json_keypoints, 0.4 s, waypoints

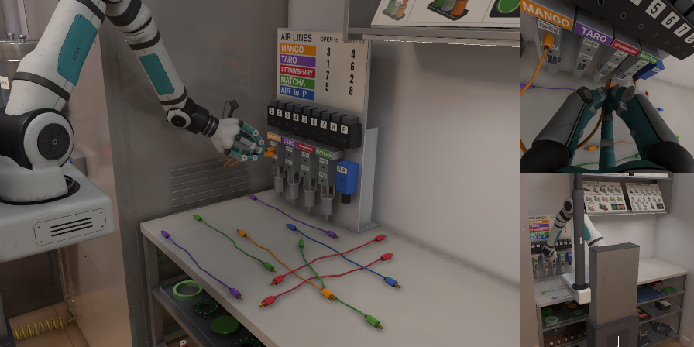R 673 133 223, 81 -30 -50, -50 -80 -32, 4, tips 0 -11 148, 11 -3 147, 3 6 145, -7 10 148, -10 -4 148. Base. Camera -84 -932 594, 55 77 -32, 81 -58 0
{"arm": {"points": [575.9, 169.3, 283.6, 679.0, 142.7, 227.1, 666.9, 123.2, 219.3], "thumb": [0.0, -11.1, 148.1], "index": [11.0, -3.3, 147.4], "middle": [3.5, 5.9, 145.1], "ring": [-7.5, 10.0, 148.2], "little": [-10.2, -3.8, 147.8]}, "base": [0.0, 0.0, 0.000]}

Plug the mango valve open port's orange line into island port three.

{"arm": {"points": [592.9, 168.4, 329.6, 702.9, 169.3, 280.8, 698.8, 150.2, 275.3], "thumb": [0.0, -7.9, 146.7], "index": [4.3, -1.0, 143.7], "middle": [3.0, 3.9, 144.1], "ring": [-2.6, 3.6, 144.3], "little": [-4.0, -1.0, 144.4]}, "base": [-0.2, 0.0, 0.000]}
